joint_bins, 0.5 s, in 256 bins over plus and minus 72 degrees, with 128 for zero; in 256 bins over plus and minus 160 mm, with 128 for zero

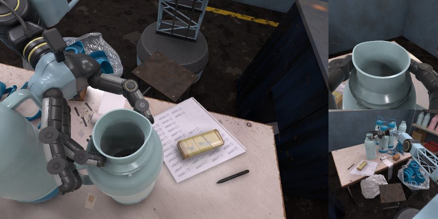R joints 17 83 9 19 -109 -70 172, 1127 -30 950, 51 83 -23, 85 -53 0, 78, tips 0 -55 176, 30 94 176, 0 46 177, -30 94 177. Torso joints 405. Camera 1231 33 1237, -52 0 -85, -19 97 12

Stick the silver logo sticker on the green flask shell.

128 128 128 129 128 128 128 205 128 110 129 128 147 117 128 148 128 128 146 117 128
